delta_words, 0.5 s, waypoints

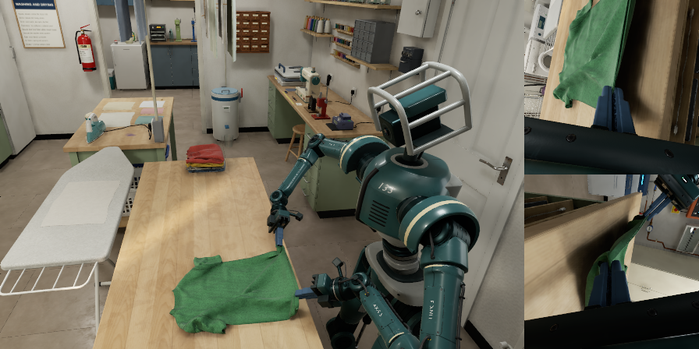R 84 845 1080, -2 38 -92, 33 -87 -37, 2. L 140 843 827, -77 53 35, 59 81 7, 2. Base. Camera 1790, 1 46 89, 100 -2 0

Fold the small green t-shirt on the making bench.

R right 48 down 36 away 10 tipright 12 close 2 L right 46 down 34 away 12 tipnear 6 cw 3 tipleft 2 close 2 B500500500
